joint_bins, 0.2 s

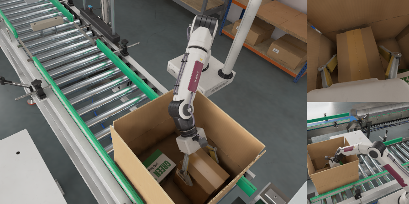R joints -34 48 76 -128 -44 -91, 529 530 150, -1 65 -76, 100 1 0, 138. Camera 996 681 1001, -47 -48 -74, -78 62 9

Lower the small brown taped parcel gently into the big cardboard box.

128 128 128 128 129 129 245
